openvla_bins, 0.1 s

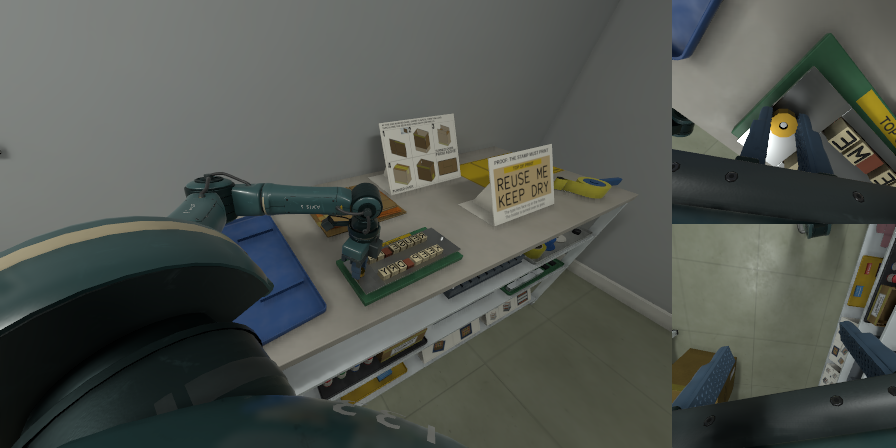R 429 245 44, 0 79 61, -72 -43 55, 110. L 60 119 585, 0 79 62, 52 -53 68, 25. Base. Head 44 38. Camera 1368, 0 -79 -61

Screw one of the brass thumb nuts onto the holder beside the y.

128 128 128 128 128 128 255 128 128 128 128 131 131 30 128 128 128 128 128
